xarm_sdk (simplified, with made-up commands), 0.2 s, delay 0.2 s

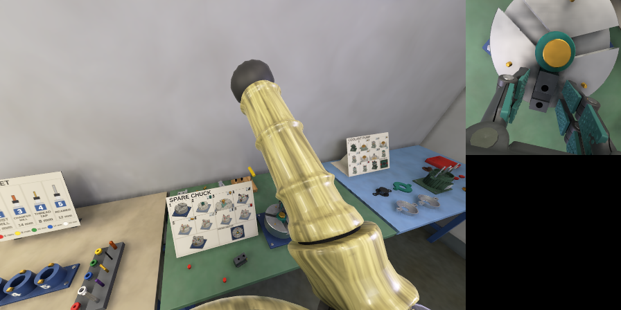R 506 -521 115, 1 1 -100, 93 36 1, 50. Base. Camera 132 -36 833, 76 -33 -57, -40 -92 0
arm.set_servo_cartesian([505.7, -521.1, 115.3, 179.5, -0.3, 111.3])
arm.set_gripper_position(379)
base.move(0.0, 0.0, 0.0)

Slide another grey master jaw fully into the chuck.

arm.set_servo_cartesian([506.2, -521.0, 151.9, 179.5, -0.3, 111.3])
